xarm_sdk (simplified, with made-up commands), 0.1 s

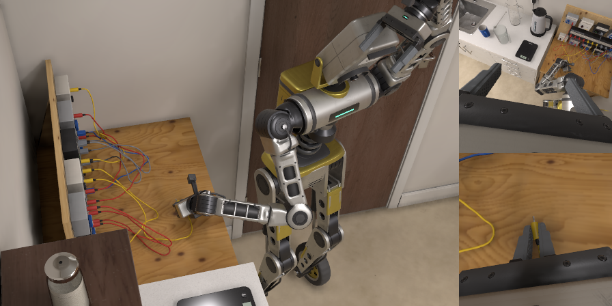R -85 -471 20, -72 -4 -69, -6 100 0, 12. L 273 -104 735, 4 -75 -67, -99 6 -12, 110. Base. Camera 1101 -1117 1646, -57 40 -71, 54 84 5
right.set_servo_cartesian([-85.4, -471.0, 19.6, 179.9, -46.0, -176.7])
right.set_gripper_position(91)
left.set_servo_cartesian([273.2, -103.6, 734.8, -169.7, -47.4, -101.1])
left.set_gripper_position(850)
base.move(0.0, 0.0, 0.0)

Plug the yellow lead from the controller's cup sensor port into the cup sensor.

right.set_servo_cartesian([-84.8, -471.7, 44.4, 180.3, -47.4, -173.0])
right.set_gripper_position(0)
left.set_servo_cartesian([273.0, -103.3, 734.9, -169.6, -47.4, -101.1])
base.move(0.0, -0.1, 0.0)
